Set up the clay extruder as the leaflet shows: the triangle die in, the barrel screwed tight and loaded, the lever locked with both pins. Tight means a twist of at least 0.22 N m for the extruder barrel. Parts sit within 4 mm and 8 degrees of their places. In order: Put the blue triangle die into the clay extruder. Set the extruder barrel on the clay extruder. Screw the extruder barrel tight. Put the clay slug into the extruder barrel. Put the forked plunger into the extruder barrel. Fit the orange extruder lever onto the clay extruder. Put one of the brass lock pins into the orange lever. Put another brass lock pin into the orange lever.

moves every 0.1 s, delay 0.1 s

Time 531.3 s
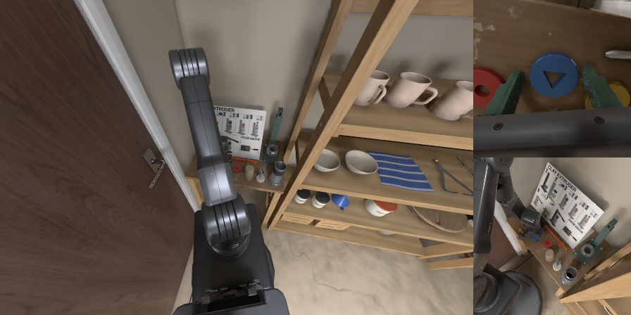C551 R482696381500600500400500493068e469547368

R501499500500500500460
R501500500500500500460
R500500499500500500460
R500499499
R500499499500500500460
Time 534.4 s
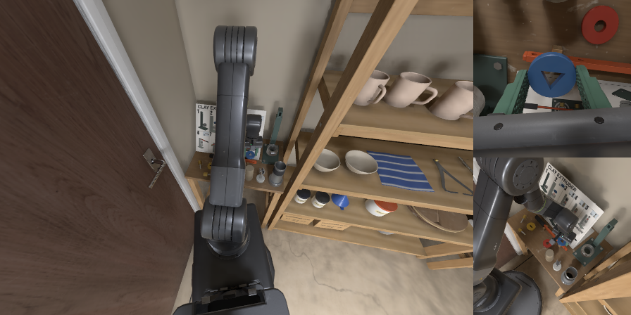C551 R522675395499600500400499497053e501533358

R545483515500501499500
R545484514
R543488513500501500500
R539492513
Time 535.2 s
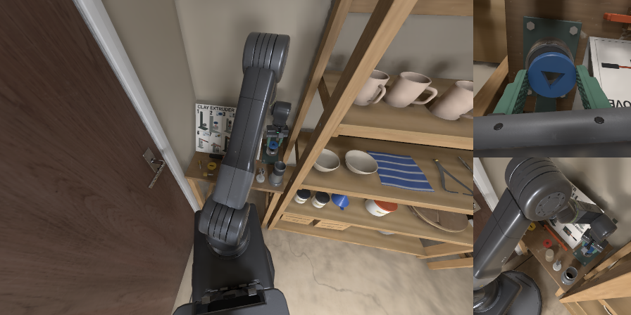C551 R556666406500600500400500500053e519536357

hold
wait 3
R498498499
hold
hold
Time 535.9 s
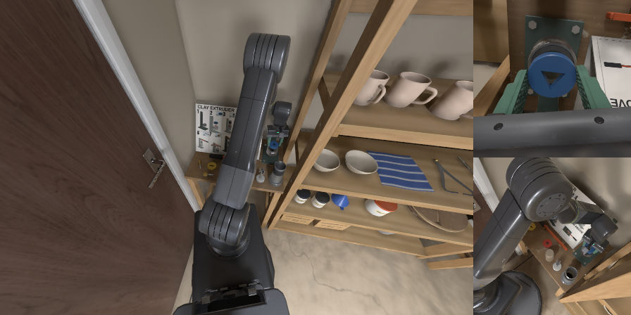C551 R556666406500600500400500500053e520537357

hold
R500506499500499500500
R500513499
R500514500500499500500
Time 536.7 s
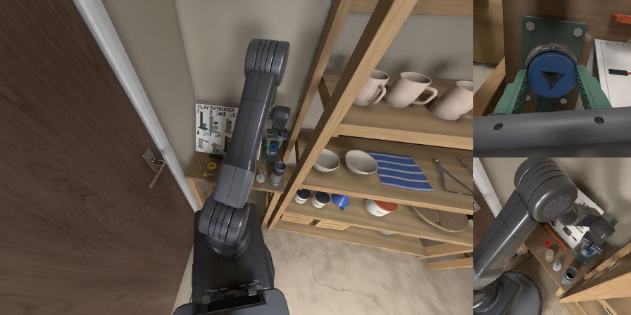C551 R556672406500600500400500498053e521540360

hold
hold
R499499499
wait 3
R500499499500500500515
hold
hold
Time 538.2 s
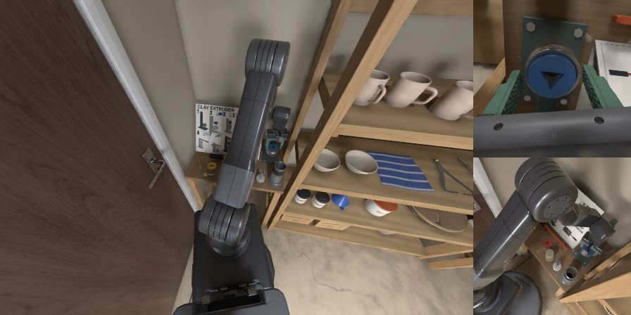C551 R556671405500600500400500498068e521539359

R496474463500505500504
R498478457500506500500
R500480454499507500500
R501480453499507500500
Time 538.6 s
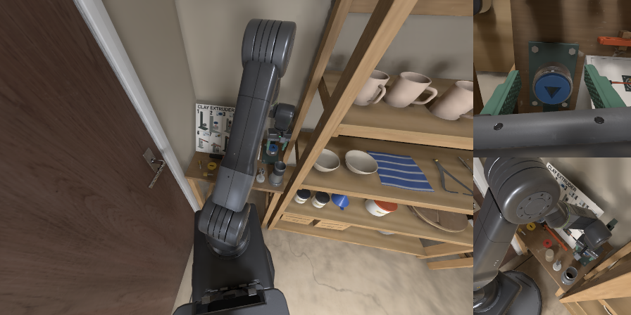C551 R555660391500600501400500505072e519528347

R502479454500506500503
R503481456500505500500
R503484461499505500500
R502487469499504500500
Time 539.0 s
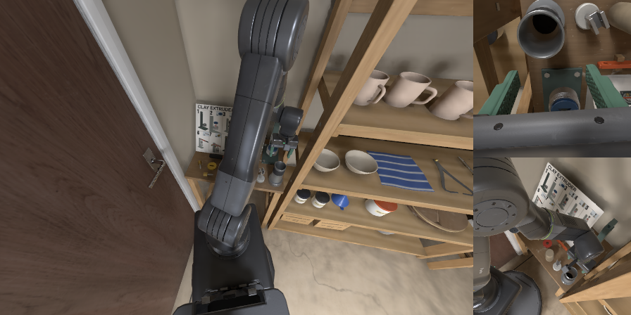C551 R556652374500600501401500513075e517518332

R501491478499503500500
R500495488
hold
hold
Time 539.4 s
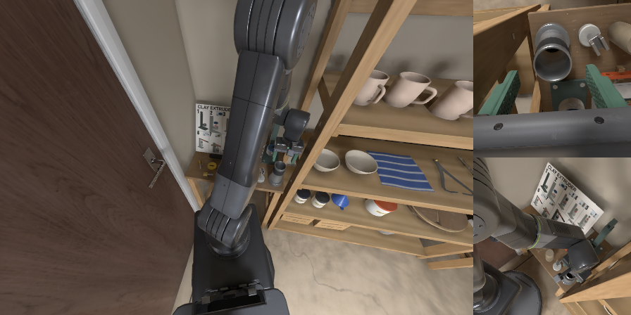C551 R556647362500600500402500519075e516515325

hold
hold
R500510502
R500521504
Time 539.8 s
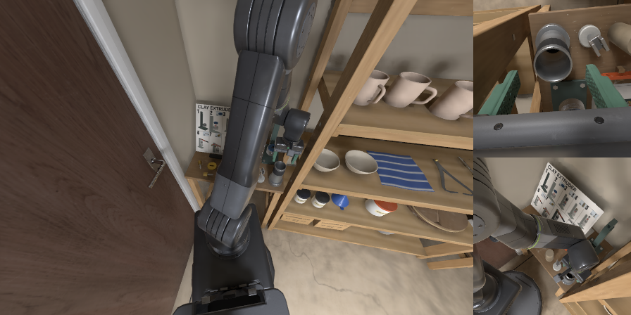C551 R556647362500600499402500519075e516515325

R500526505
R500526504
R500522502501500499500
R499516500
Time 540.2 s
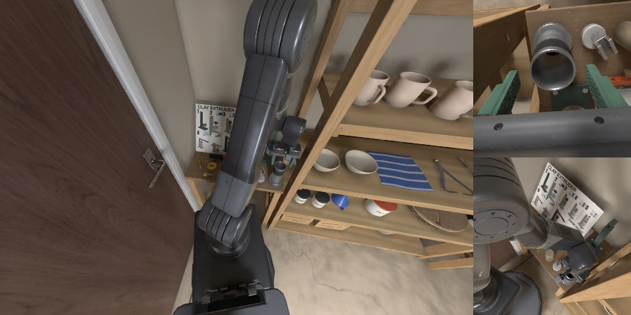C551 R557656364500600499402500519075e520520333

R499508499
hold
hold
R499499499500500500460
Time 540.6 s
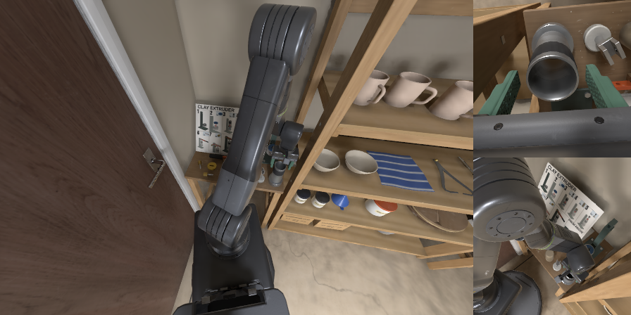C551 R557662364500600500402500519075e522522337

R499499499500500500460
R499499499500500500460
R499499499500500500460
R500499500500500500490
R500499500500500500490
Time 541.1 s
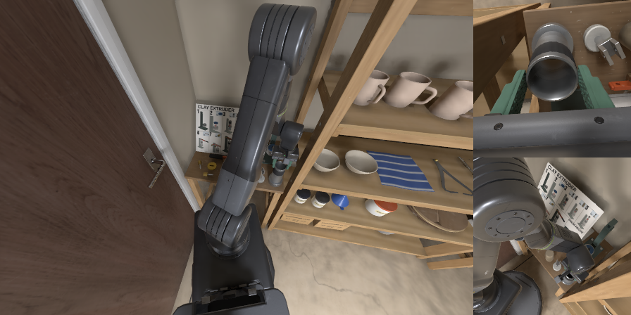C551 R557662364500600500402500519058e522522337

R499499499500500500490
R499499499
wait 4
R498487502500497500500
R496475505500493500500
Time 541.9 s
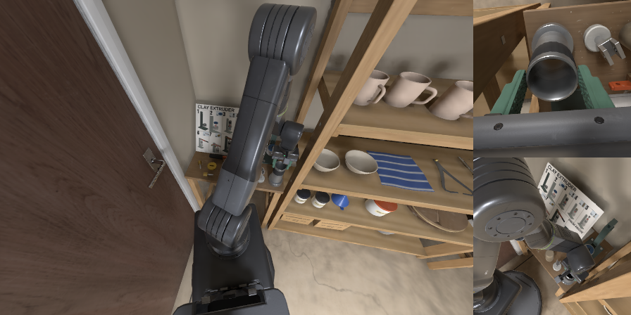C551 R557662364500600500402500518058e522522337

R493471510501485500500
R490474515501478500500
R489475518500476500500
R489476518500475500500
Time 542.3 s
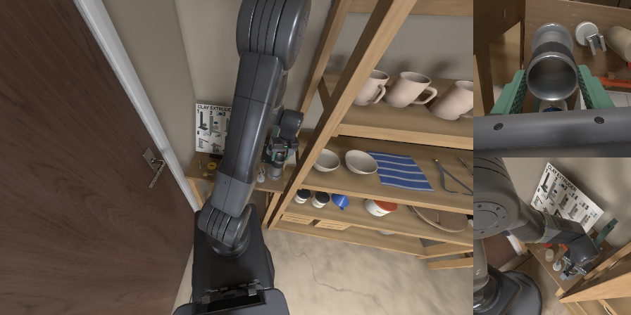C551 R554651370500600500400500493058e516518331

R489476518500474500500
R490477517501475500500
R491478517501475500500
R493481518501475500500
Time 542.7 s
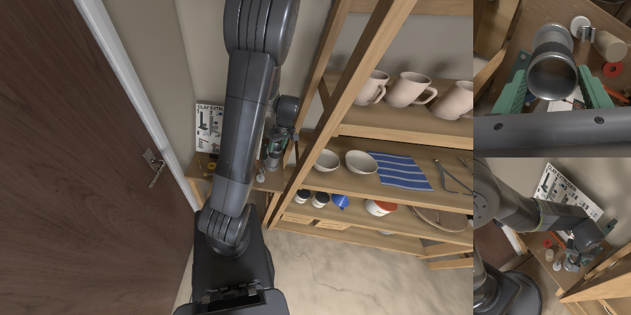C551 R550641377500600500410500457058e511515328

R495483519500475500500
R496485518500475500500
R498487518500475500500
R500489518501475500500
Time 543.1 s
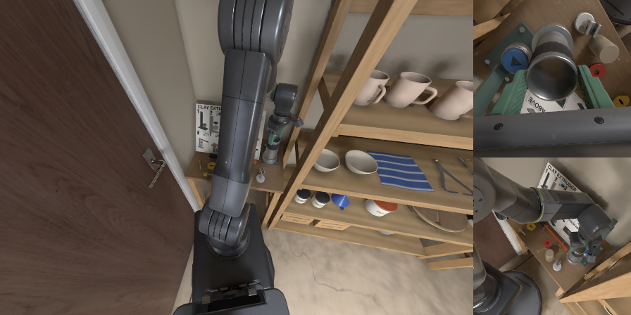C551 R548634386499600500433499426058e509515328

R502492518501475500500
R504493518501475499500
R506495518500475499500
R507498518500475500500
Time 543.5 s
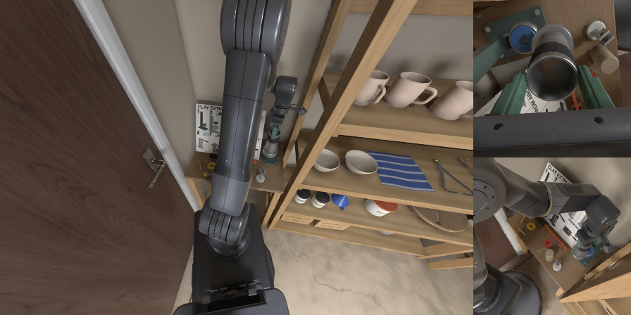C551 R550632394500600500465500406058e509516331

R508500519501475500500
R509501518501476500500
R508501516500479500500
R507502513500482500500
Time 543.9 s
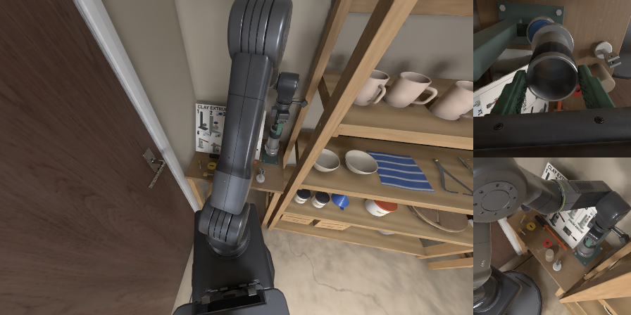C551 R554632402500600500501500400058e512520337

R505501509501486500500
R504500506501491500500
R502498503500496499500
hold
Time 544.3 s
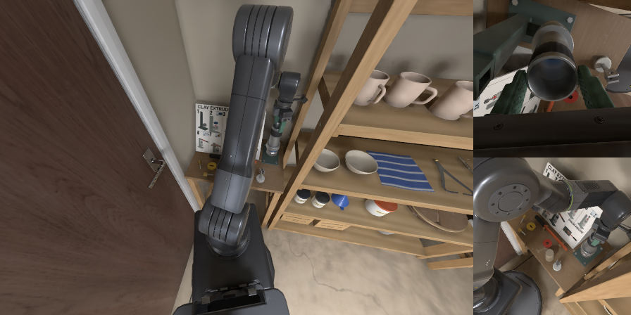C551 R556633406500600500519500402058e514523341

R499498499500499500500
hold
hold
R499499498
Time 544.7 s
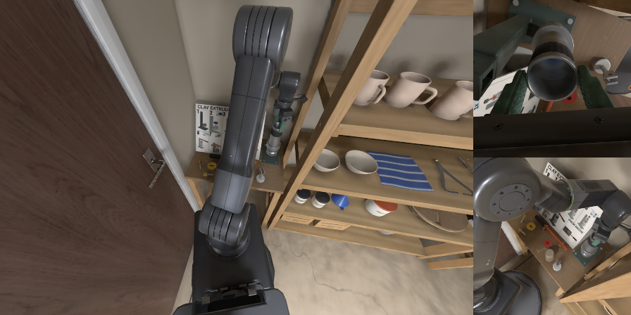C551 R556633407500600500520500402058e514523342

R499501498
R500502499
R500503499
R500503499
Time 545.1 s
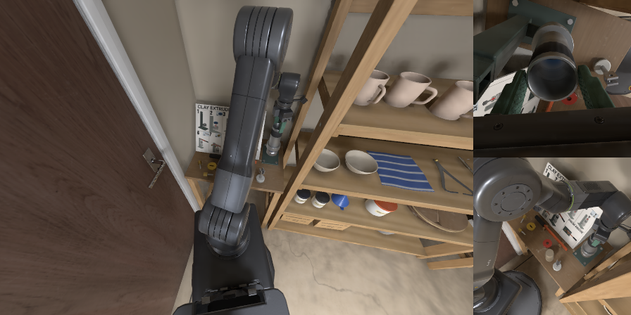C551 R556635407500600500520500402058e514523342

R500503499
R500503499
R499503499
R499503499
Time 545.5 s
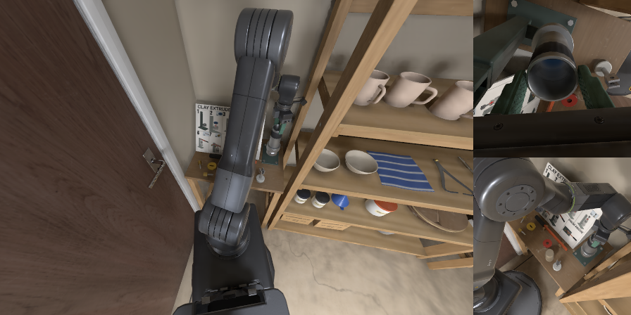C551 R557637407500600500520500402058e515524343

R499503499
R499503499
R499503498
R499503498
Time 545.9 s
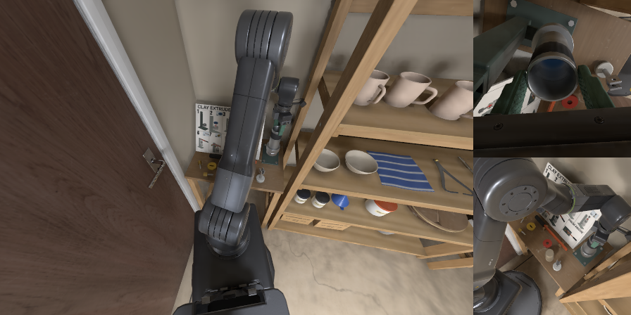C551 R556639407500600500520500402058e515525344

hold
R499498499
hold
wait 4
R499498499500514500500
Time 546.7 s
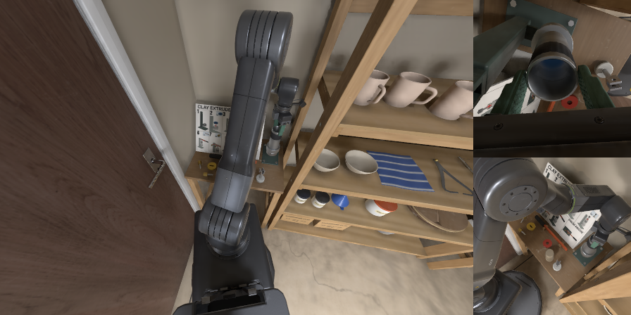C551 R556639407500600500520500402058e515525344

R499498498501529500500
R498498498500541500500
R498498498501549500500
R498498498501553500500
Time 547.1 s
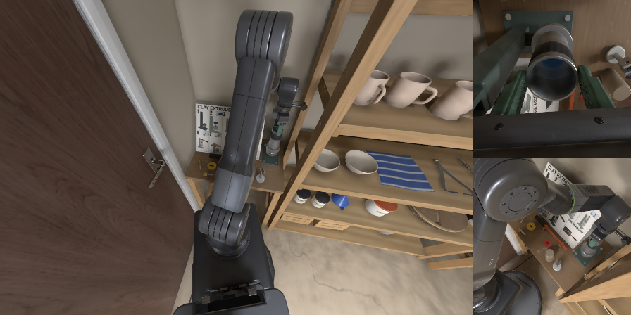C551 R556639406500600500483500402058e515525344

R498498499501554500500
R497498499500554500500
R497498499500555500500
R497498499500555500500
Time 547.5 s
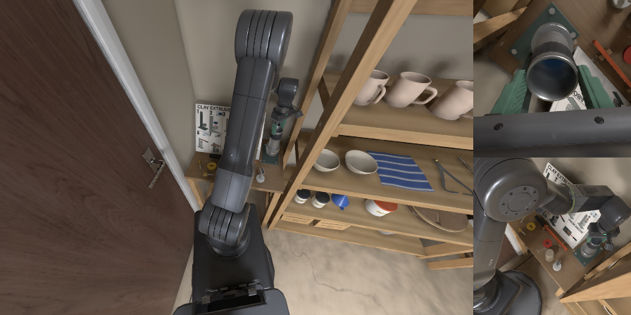C551 R556639406500600500417500444058e515525344

R497498499500554500500
R497498499500554500500
R497498500500554500500
R497498500500554500500
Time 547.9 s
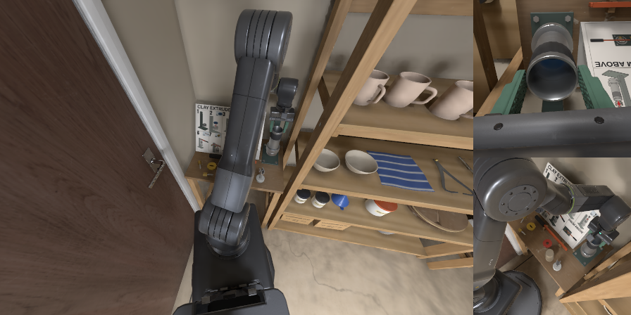C551 R556639406500600500402500522058e515525344

R497498500500554500500
R498498501500554500500
R498498501500554500500
R498499501500554500500
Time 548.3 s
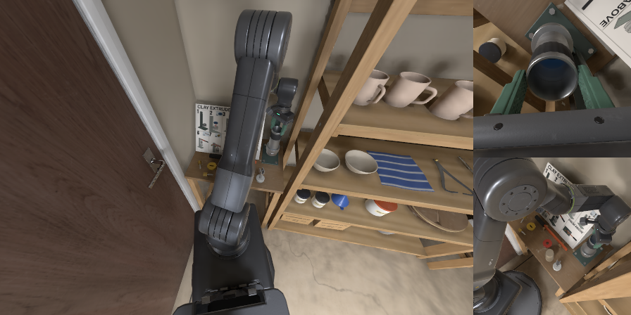C551 R556639406500600500448500586058e515525345

R498499501500554500500
R499498501500554500500
R499498501500554500500
R499498501500555500500
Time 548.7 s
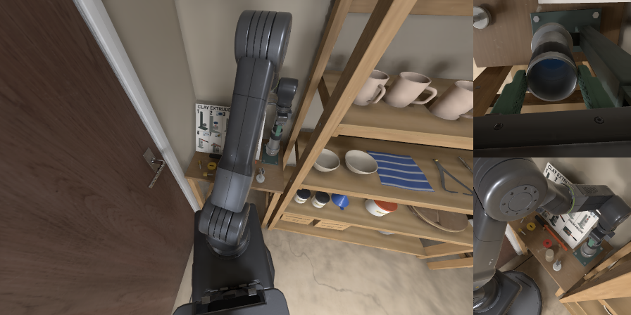C551 R556640407500600500526500596058e515525345

R499498501500555500500
R499498500500554500500
R499498500500552500500
R499498500500543501500
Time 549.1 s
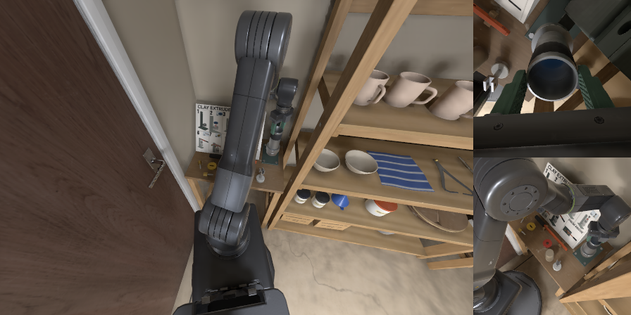C551 R556640407500600500588500547058e515525345

R499499500500531500515
R499499500500517500511
hold
hold
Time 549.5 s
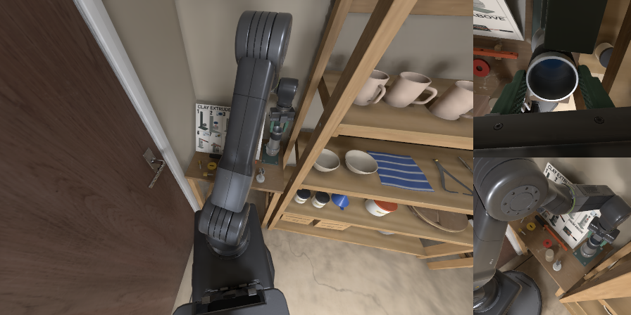C551 R556640407500600500600500501065e515525345

hold
hold
R499499498500498500500
R500499498500486500500
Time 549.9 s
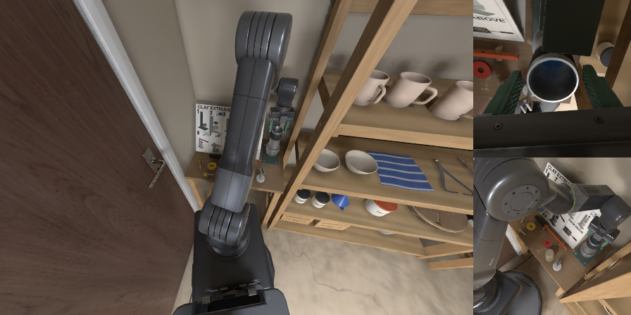C551 R556640407500600500600500500069e515526345

R500498498500473500500
R499498499500460500500
R499499499500450500500
R499499498500446501500
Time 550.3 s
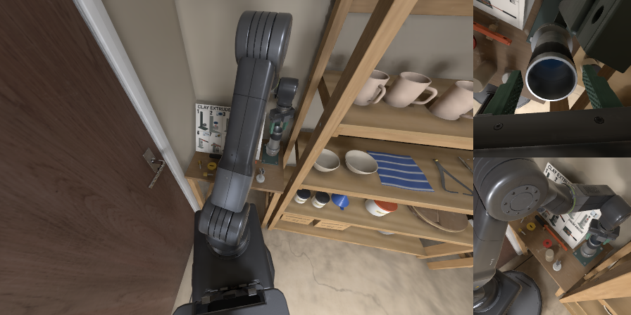C551 R556640407500600499589500545069e515525345

R499499498500446501500
R499498499501446500500
R499498499501446500500
R499499498500446500500
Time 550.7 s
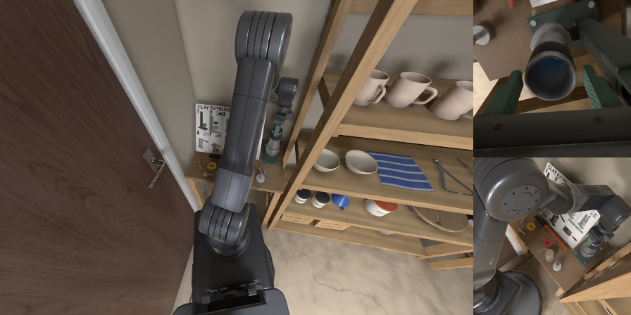C551 R556640407500600499538501592069e515525345

R499499498500446500500
R499499499500445500500
R499499499500445500500
R499499499500446500500
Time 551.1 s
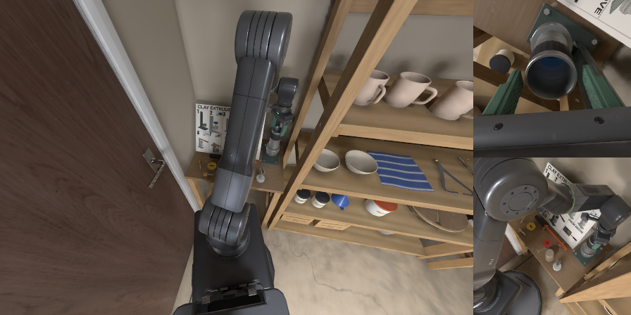C551 R556639407500600500450500587069e515525345

R499499499500446500500
R499499499500446500500
R499499499500446499500
R499499498500446499500
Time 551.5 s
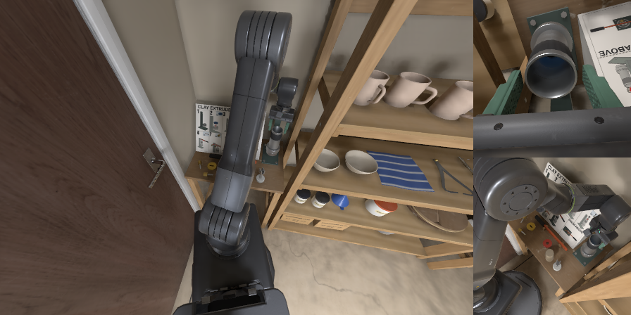C551 R556639407500600500403500524069e515525345

R499499498500446500500
R500499498500446500500
R500499499500446500500
R499498499500445500500
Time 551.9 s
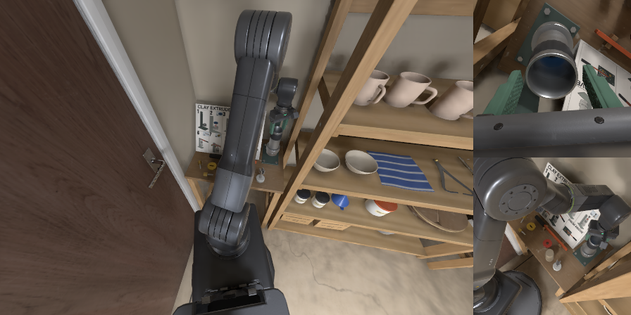C551 R556639407501600500416501446069e515525345

R499498499500445500500
R499499499500446500500
R499499499500448500500
R499499499501457500500
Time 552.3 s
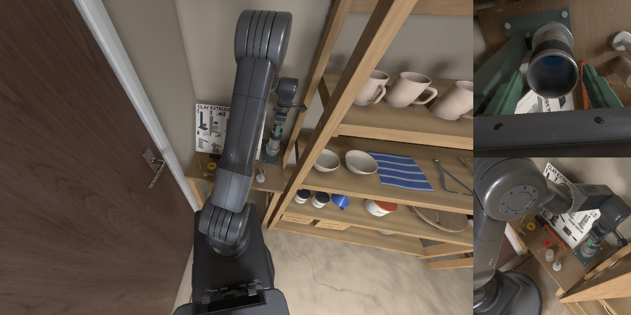C551 R556639407500600500481500402069e515525345

R499498498501469500500
R499499498500483500500
hold
hold
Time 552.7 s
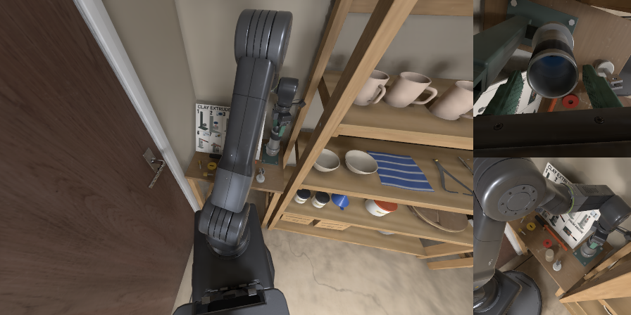C551 R556639407500600501520501402069e515525344

R499499499500501500460
R499499499500500500460
R500499499500500500460
R500499499500500500460
R499499500501500500490
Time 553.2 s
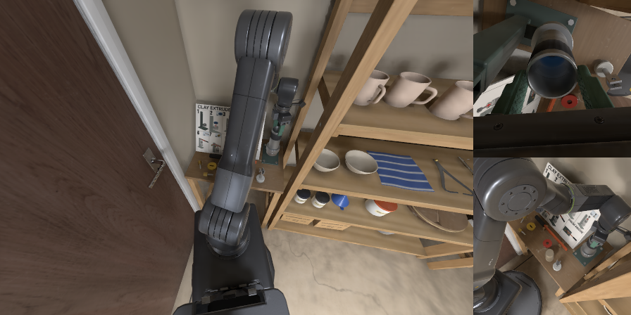C551 R556639407500600500520500402056e515525345

R499499500501500500490
R499499500501500500490
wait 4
R499498500501514500500
R499498500501529500500
R499499500501541500500
R499499500501550500500
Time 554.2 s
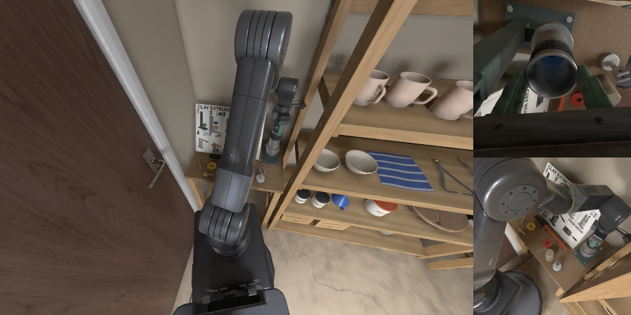C551 R556639407500600500500500400057e515525344

R500499499501554499500
R500499499500554499500
R499499499500554499500
R499499499500554499500
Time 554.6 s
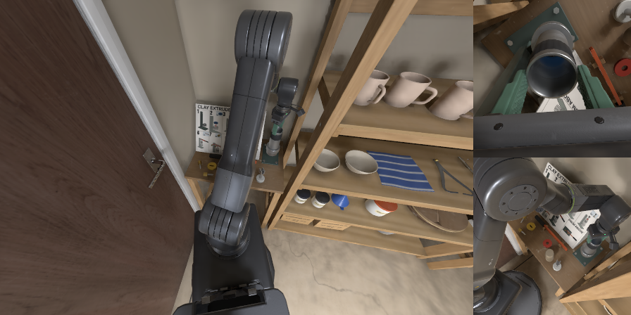C551 R556639407500600500430500428057e515525345

R499499499500554499500
R499499498500554499500
R499499498500555499500
R499499498500555499500
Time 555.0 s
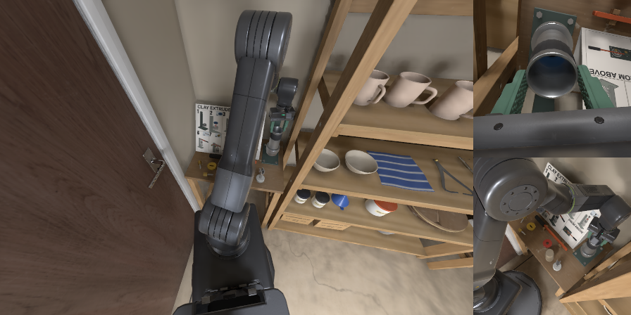C551 R556639407500600500400500501057e515525345

R498499498500554499500
R498499498500554499500
R498499498499554500500
R497499498499554500500
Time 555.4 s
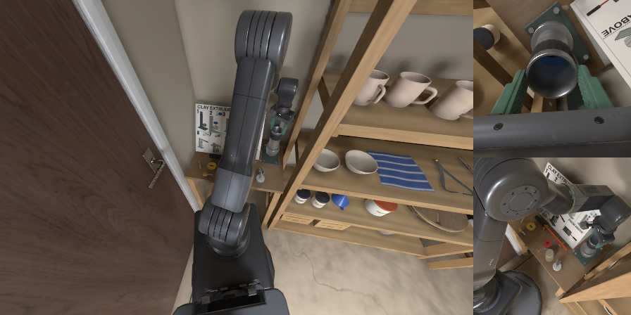C551 R556639407500600500432500574057e515525345

R497499499499554500500
R497499499499554500500
R497499499499554500500
R497500499500554500500
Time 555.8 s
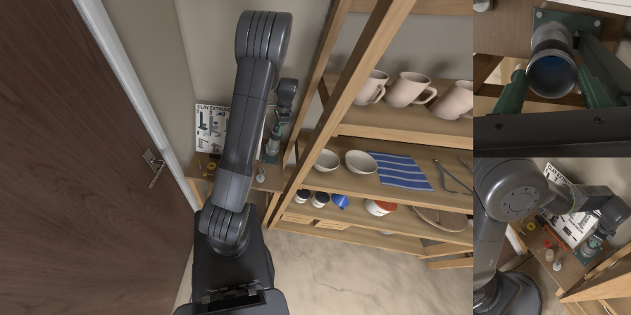C551 R556640407500600500507500600057e515525345

R497500499500554501500
R497500499500555501500
R497500500500555501500
R497499500500552501500
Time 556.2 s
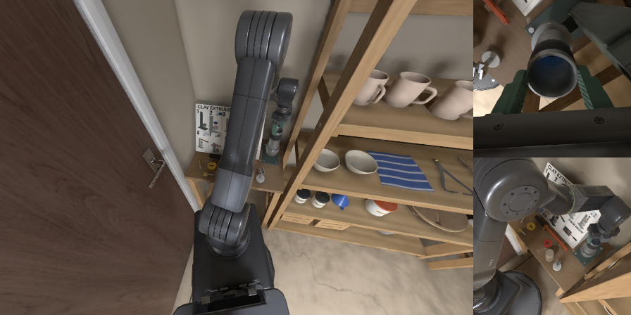C551 R556640406500600500570500571057e515525345

R497499500500543501500
R498499500500531501515
R498499500500517501512
hold
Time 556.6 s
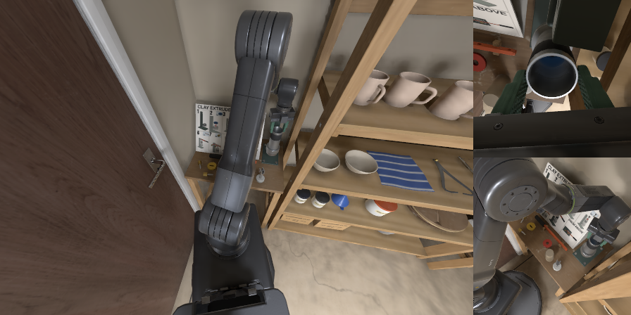C551 R556640406500600500600500505057e515525345

hold
R499499499500497500500
R499499499500486500500
R499499499500473500500
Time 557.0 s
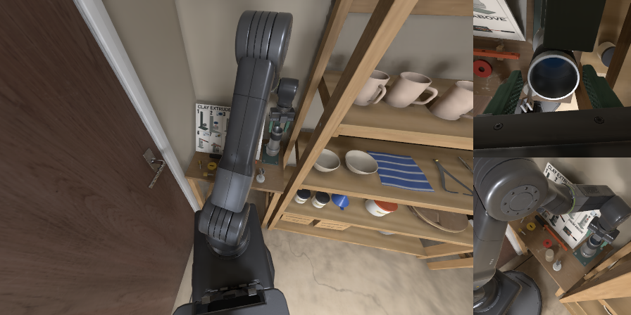C551 R556640407499600500600501501069e515525345

R500499498501460500500
R500499498501450500500
R499498498500446500500
R499498499500446500500
